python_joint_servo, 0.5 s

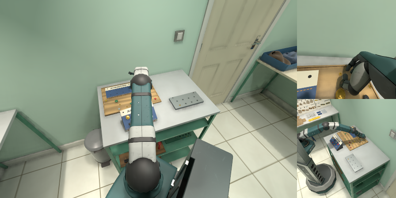R joints 58 68 53 19 27, 504 -646 23, 29 6 -96, 19 -98 0, 4, tips 17 33 106, 18 61 108, 6 43 74. Torso joints 655. Base. Head -60 46. Camera -20 103 748, 35 -60 -72, -87 -50 0
arm.servo_j([1.005, 1.186, 0.933, 0.323, 0.473])
arm.gripper.move(0.004)
arm.move_thumb(0.017, 0.033, 0.106)
arm.move_index(0.018, 0.061, 0.108)
arm.move_middle(0.006, 0.043, 0.074)
torso.move(0.655)
base.move(0.000, 0.000, 0.000)
head.move(-1.049, 0.800)

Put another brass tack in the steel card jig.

arm.servo_j([0.996, 1.223, 0.888, 0.327, 0.467])
arm.move_thumb(0.018, 0.033, 0.106)
arm.move_middle(0.006, 0.043, 0.073)
